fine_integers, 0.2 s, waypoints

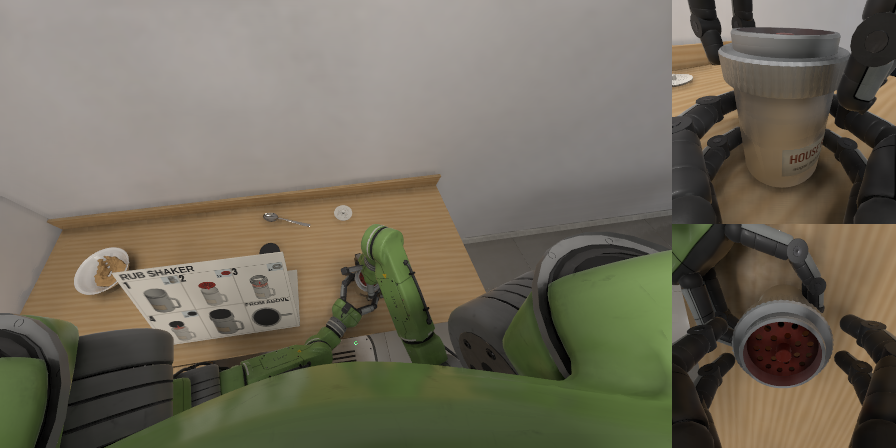R 294 -140 106, 0 0 -100, 99 12 0, 96, tips 19 -56 146, 18 56 147, -18 56 146, -18 -56 147. L 288 -137 50, 70 -71 -9, -71 -71 0, 68, tips 18 41 146, 18 -43 147, -18 -43 146, -18 41 146. Base. Head -8 60. Camera 97 -10 817, 49 -7 -87, -14 -99 0
29351,-14006,10575,-20798,-23501,18,9608,1875,-5590,14645,1842,5618,14650,-1842,5635,14647,-1842,-5643,14687,28786,-13711,5027,18471,-7669,16875,6801,1778,4113,14619,1842,-4289,14650,-1842,-4304,14628,-1842,4098,14601,0,0,0,-1398,10477

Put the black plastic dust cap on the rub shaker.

29266,-14000,11756,-20793,-23497,35,9624,1881,-5594,14645,1842,5595,14651,-1842,5626,14616,-1842,-5634,14695,28784,-13705,5071,18465,-7660,16875,5317,1769,733,13782,1942,836,12786,-1742,731,12756,-1742,-666,12971,-6,-20,0,-1398,10477
